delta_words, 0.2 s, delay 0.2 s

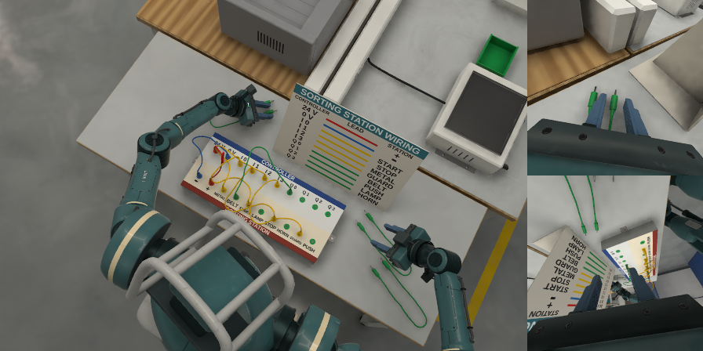R 335 1290 211, -48 76 43, -67 0 -75, 49. L 25 1491 672, 75 64 18, 23 0 -97, 31. Base. Camera 1511, 1 96 28, 100 -1 0

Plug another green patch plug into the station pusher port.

R right 0 L left 1 down 5 tipaway 0 B500500500
